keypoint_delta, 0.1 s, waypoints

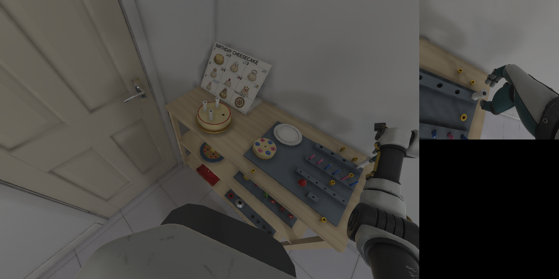R 685 559 324, 0 100 0, 79 0 61, 39, tips 15 20 124, 24 74 125, 7 74 125, -10 40 66, -21 39 60. Base. Camera 696, 0 80 59, 100 0 0

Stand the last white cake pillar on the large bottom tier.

R500525500500500500500500500t500500500i500500500m500500500r500501499l500500500 B500500499
